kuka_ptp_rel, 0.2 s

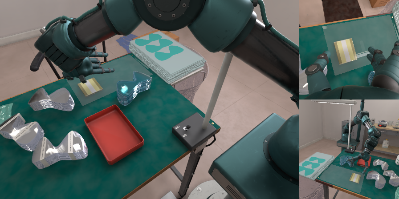R joints -43 54 74 41 29 116, 693 354 97, 55 -27 -79, -24 -96 16, 97, tips 0 -59 145, 35 103 129, 12 57 147, -12 57 147, -35 103 129. Camera 53 489 559, 57 -40 -72, -58 -82 -1

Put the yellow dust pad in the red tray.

PTP_REL {A1 0.81, A2 1.75, A3 -0.71, A4 -0.74, A5 -1.16, A6 3.35}
GRIP(97.7)
